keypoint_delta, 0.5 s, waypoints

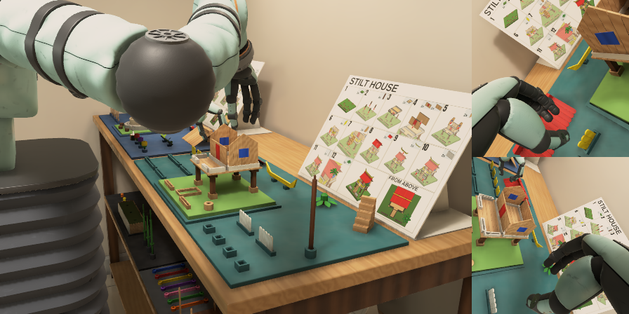R 11 160 785, 0 100 1, 48 -1 88, 40, tips 13 13 104, 18 66 105, 3 65 106. L -63 282 1156, 6 100 0, -99 6 -12, 22, tips 13 -22 104, 18 -57 105, 4 -57 105. Base. Camera 388, 0 28 96, 100 0 0

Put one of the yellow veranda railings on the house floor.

R500500500498500496502500504t500500500i500500500m500500500 L502564497496500491497501518t500499500i500500500m500500500 B500500500
